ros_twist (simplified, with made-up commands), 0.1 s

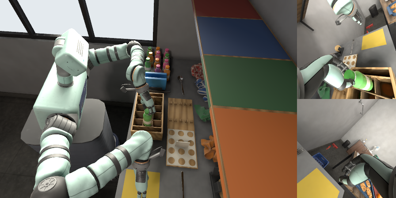R 441 -444 941, -2 -13 -99, -14 -98 13, 11, tips 13 27 105, 18 51 105, 3 52 105. L 479 -99 971, 0 0 -100, -60 80 0, 20, tips 11 -22 104, 15 -56 105, 3 -54 105. Base. Camera 449 -569 1645, 5 63 -77, 100 -6 1

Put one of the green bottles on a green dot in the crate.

right_twist: {linear: {x: 0.000, y: 0.000, z: 0.000}, angular: {x: 0.00, y: 0.00, z: 0.00}}
right_gripper: {position: 0.011}
right_thumb: {thumb_x: 0.000, thumb_y: 0.000, thumb_z: 0.000}
right_index: {index_x: 0.000, index_y: 0.000, index_z: 0.000}
right_middle: {middle_x: 0.000, middle_y: 0.000, middle_z: 0.000}
left_twist: {linear: {x: -0.003, y: 0.001, z: -0.070}, angular: {x: 0.00, y: 0.00, z: 0.00}}
left_gripper: {position: 0.006}
left_thumb: {thumb_x: 0.000, thumb_y: 0.000, thumb_z: 0.000}
left_index: {index_x: 0.000, index_y: 0.000, index_z: 0.000}
left_middle: {middle_x: 0.000, middle_y: 0.000, middle_z: 0.000}
cmd_vel: {linear: {x: 0.000, y: 0.000}, angular: {z: 0.00}}
